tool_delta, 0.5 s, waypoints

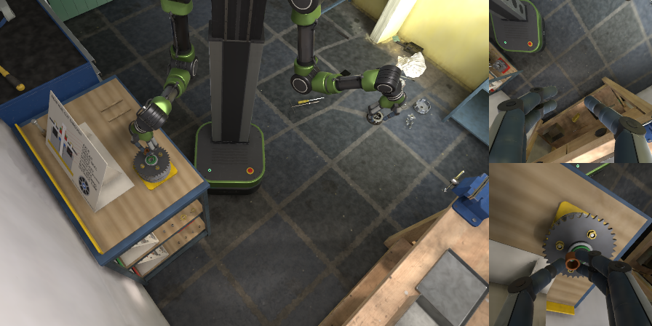R -318 1170 628, -1 99 -17, 95 -4 -32, 12, tips 0 -14 145, 12 15 146, -12 14 146. L 628 1047 751, 0 100 0, 100 0 -2, 40, tips 0 29 145, 12 -28 147, -12 -28 146. Base. Camera 2176, 6 89 45, 100 -7 0

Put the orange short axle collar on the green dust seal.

R489518508499500501488t500508497i500492497m500492497 L501500500500500500501t500500500i500500500m500500500 B500500500
